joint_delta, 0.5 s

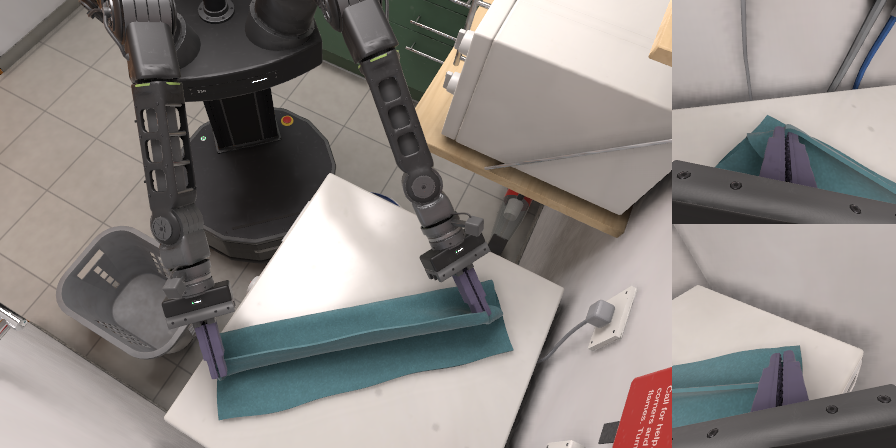R joints -32 65 -45 78 141 9 58, 824 -140 918, 84 1 -55, 2 -100 0, 3. L joints -8 60 -29 66 75 -6 115, 847 340 918, 81 25 -54, 29 -96 0, 3. Torso joints 548. Camera 1028 4 1810, -42 13 -90, 27 96 1

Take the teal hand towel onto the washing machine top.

R536574494417526503512497 L577555578407429517499497
